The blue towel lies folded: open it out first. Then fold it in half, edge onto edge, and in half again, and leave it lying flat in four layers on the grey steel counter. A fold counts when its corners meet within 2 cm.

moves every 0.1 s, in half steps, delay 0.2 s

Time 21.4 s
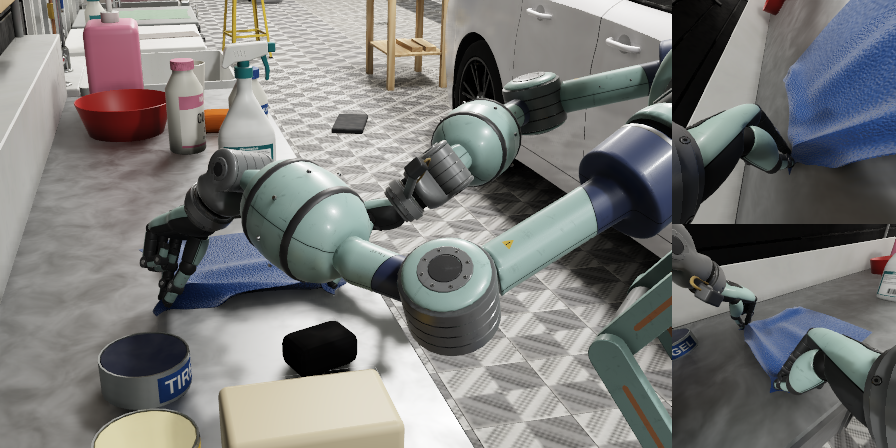C522 R499627510464576446417500555000t517539625i516554626m506545562r490543556e588583586 L444625496469593478563502422000t515464625i517449626m506455563r489457556e532593428

hold
R515502493t501520492i504479491m500499501r500500501 L509506483t502479492i503518492m500500501r500500501
R523500486t499504497i501496497m500499505r500499504 L518502469t500497498i500500499m500501505r501501504
R527502482t499486499i499516500m500499508r500497507 L522502463t499516500i498478501m500502510r501501505
R525502480t499479500i499523500m500499509r500499506 L520502465t500523499i498471500m500500508r501503507
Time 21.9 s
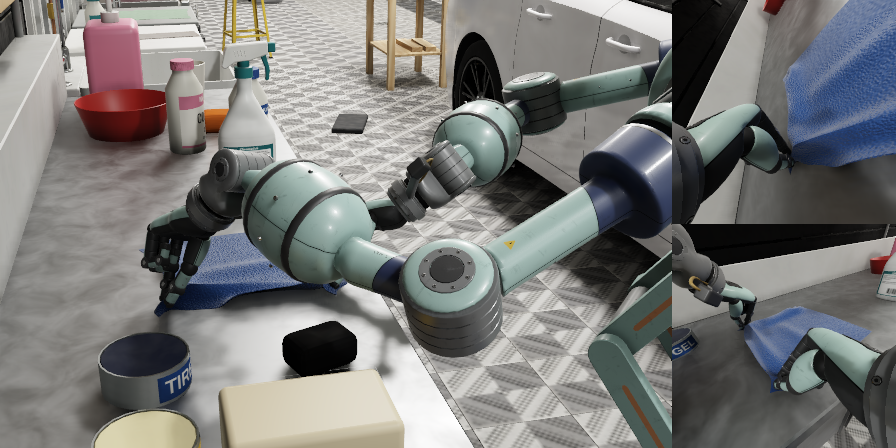C522 R500626509464576446417500555000t517539625i516555626m506545564r490543557e588583586 L446625494469593477562502422000t515464625i517448626m506455564r490458557e533593425

R517500485t499477500i499522499m500500503r500499506 L518502475t500525499i498471499r500502507
R511494491t499488500i499511499m500500502r500500504 L511496485t500513499i499486499m500500502
R506482494i500502499m500500503 L507482492m500501503
R502466500 L504466498m500501502
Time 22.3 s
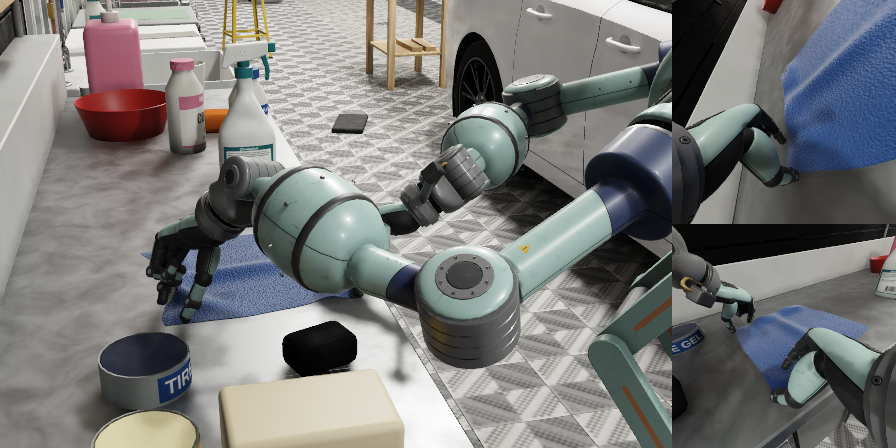C522 R504627506464576446417500555028t515518624i515577625m506544571r490540565e588584585 L449625489470593477563502422035t515487624i515419625m506456572r490460565e535591420

R495454512 L497454510i500501500
R492450524500502500500 L493450522
R490454529500512500500 L492456532496506506500
R490460531500524500500 L492460532491514513500
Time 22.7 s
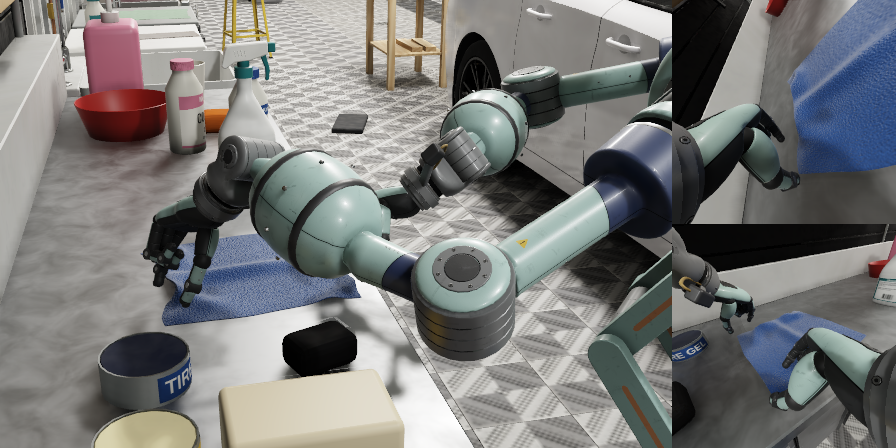C522 R503619507464576447417500555028t515517624i515576625m506544574r490540566e587580586 L448618490470593478563502422035t515488624i515419625m506457574r490460566e534590421

R492466530500532500500 L492466528491520517500
R492468530500536500500 L494470526491522519500
R492472532500536500500 L494472526489522519500
R492476532500534500500e491476485 L494478528489522519500
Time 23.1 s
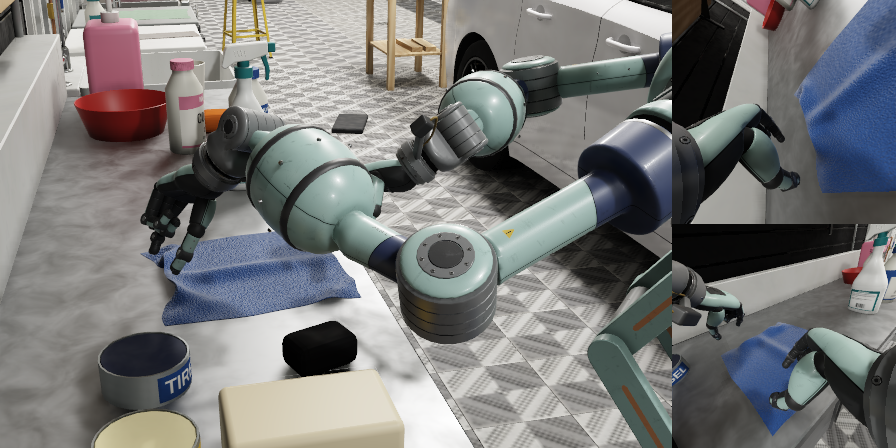C522 R500611515453576455431500572028t515517624i515576625m506544574r490540566e586575586 L445609498456587476552503414035t515488624i515419625m506457574r490460566e531588426

R492482536500534500500e487466481 L492484530489522519500
R492486534502534498500 L494488526491520517500
R497492520502522498500 L497492514495514512500
R500496506500508500500
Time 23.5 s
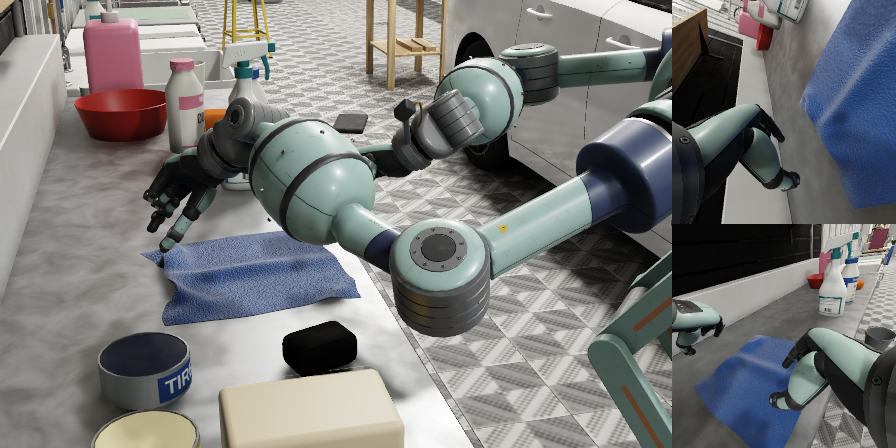C522 R497607523444576468451500587028t515517624i515576625m506544574r490540566e584569583 L443605504441578477537501407035t515488624i515419625m506457574r490460566e529588429

R502498498
hold
hold
hold
hold
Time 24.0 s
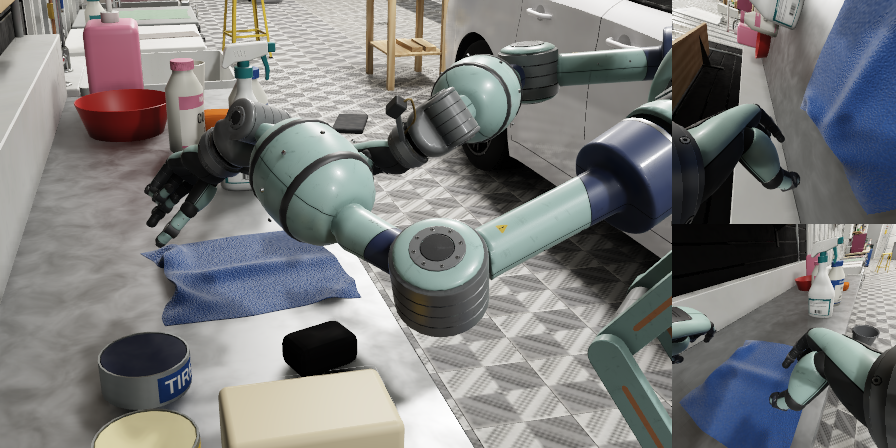C522 R497606524443576470454500589028t515517624i515576625m506544574r490540566e583569582 L442605505439577479535501406035t515488624i515419625m506457574r490460566e529588429

R502500496 L504498494
hold
hold
R502498500
hold
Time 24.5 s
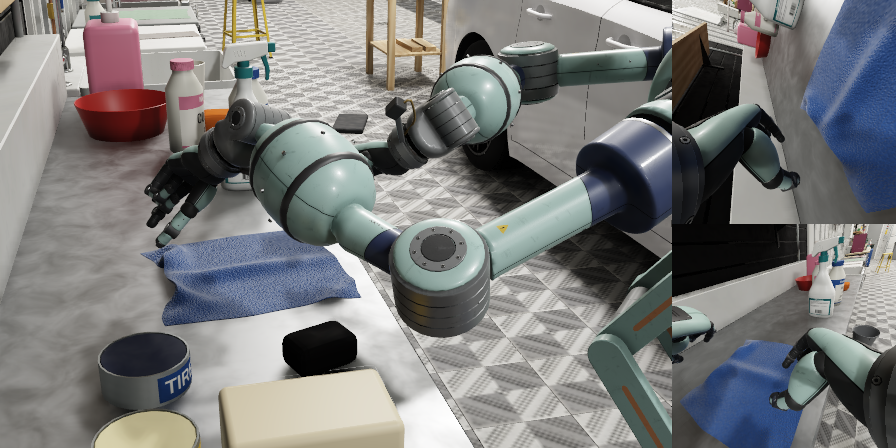C522 R497607524443576470454500589028t515517624i515576625m506544574r490540566e583569582 L443605504439577479535502406035t515488624i515419625m506457574r490460566e529588428

R499508508502504498500t500497500i500503500 L501508508502500494500t500503500i500496500
R494524524502510494500t500493500i500507500 L500526526505502482500t500507500i500493500
R492538530503516492500t500490500i500510500 L500538536510502473500t500510500i500490500
R492544528503518492500t500489500i500511500 L500538532512502471500
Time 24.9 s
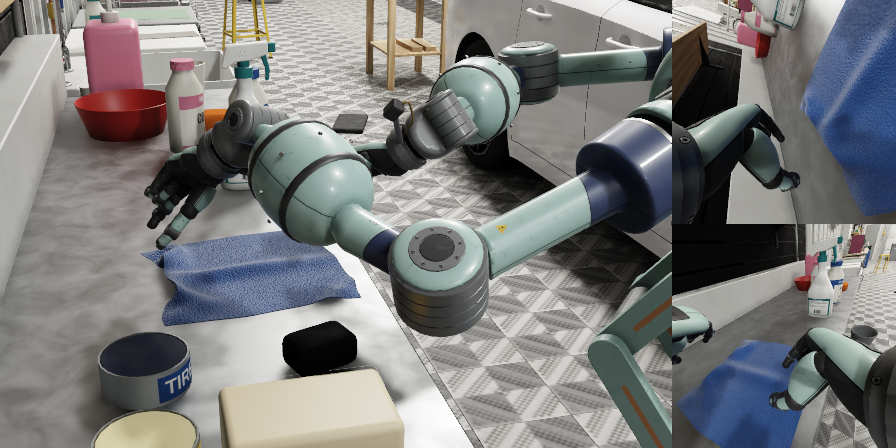C522 R496609526443578473457500590031t515515624i515579625m506544574r490540566e583570581 L443608507444580480534501406039t515490624i515416625m506457574r490460566e528589431

R497548516502514494500t500490500i500509500 L505532520510502475500
R502550506502508496500 L507528509505500484500
R504546498 L508522503502500494500
R504540498 L508516499
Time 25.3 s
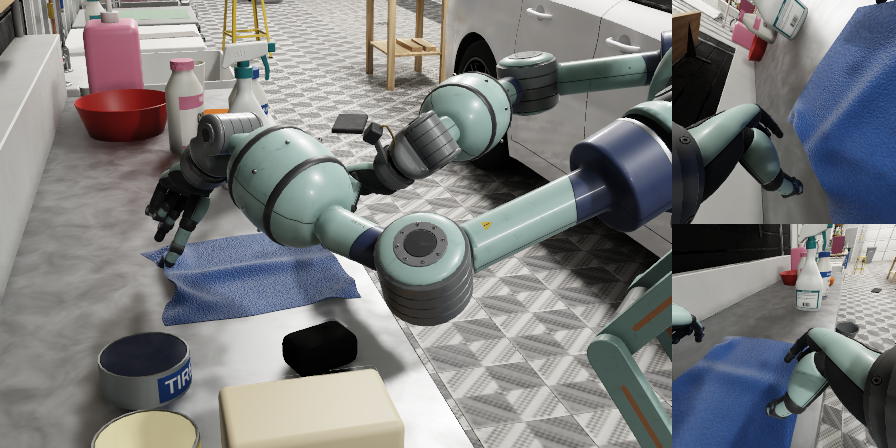C522 R494618531444581479466500594048t515504624i515590625m506544574r490540566e583572579 L443615512458590486533501406050t515498624i515409625m506457574r490460566e527590437

R502532500 L504508498
R502524500 L502504498
R502514498
hold
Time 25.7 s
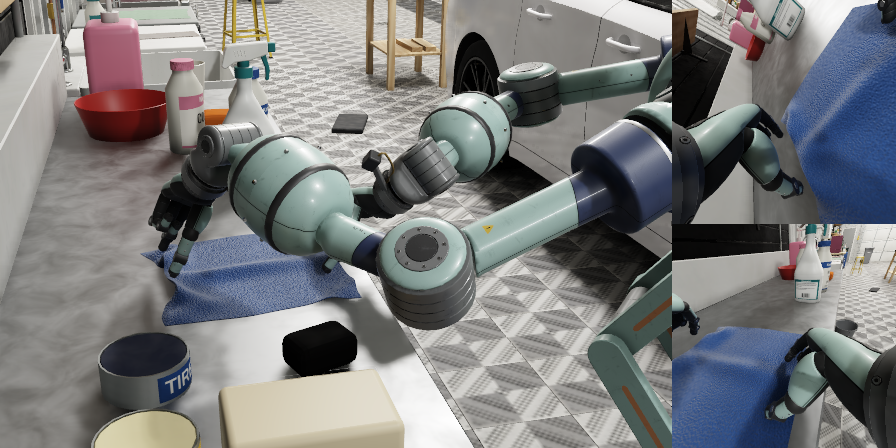C522 R495627531445581480466500594051t515501624i515591625m506544574r490540566e584577577 L444618513459590487533501406051t515498624i515409625m506457574r490460566e527591438

R504504498
hold
Ri499500500
hold
Rt498500500 L502500498
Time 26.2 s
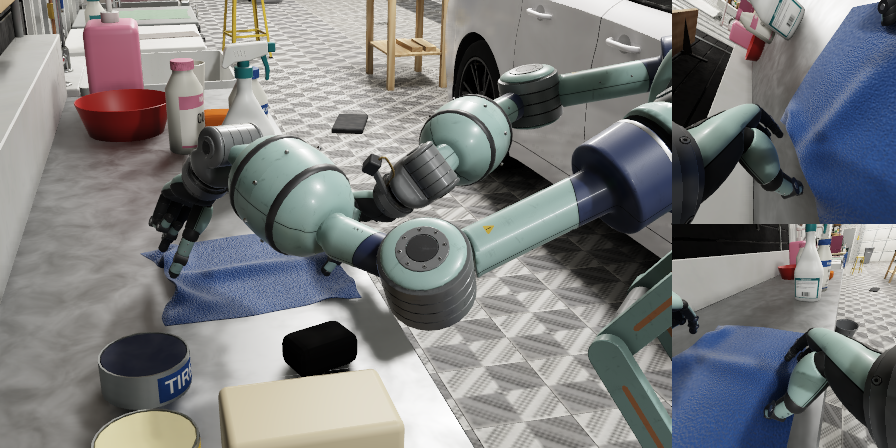C522 R495627531444581480466500594051t516502624i516592625m506544574r490540566e584578577 L444618513459590487533501406051t515498624i515409625m506457574r490460566e527591438

R502502498 L504510498
L506518498
R506500500 L510520501
R512500503t498500500i499500501 L514514503e497504518
R518500505 L520510505
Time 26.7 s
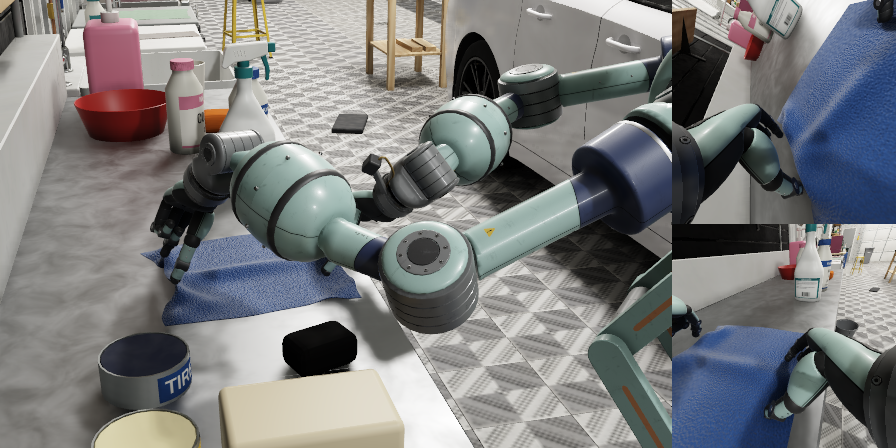C522 R495627531444581480466500594051t516502625i515592625m506544574r490540566e584578577 L444621513459590487533501406051t515498624i515409625m506457574r490460566e528593437

R522500505t497501499 L522504505
R526500506t499502500 L526504508
R526502508t500510500i500492500m500500498r500500499 L526502508
R525502510t501517500i501483500m500500497r500500497 L526502508
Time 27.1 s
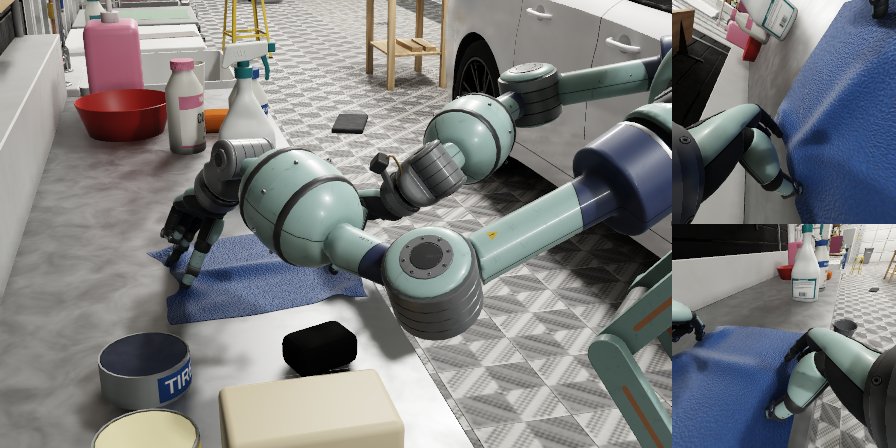C522 R498627532444581480466500594050t514502624i515592626m506544574r490540566e585578581 L448623514459590487533501406050t515498624i515409625m506457574r490460566e529593436

R526502508t501519500i501482500m500500497 L526502508
R526502508t500512499i500488499m500500497r500500497 L524502506
R524502506t500510499i500490498m500500497r500500497 L522500505
R516500503t499507499i499493498m500500497 L514498503
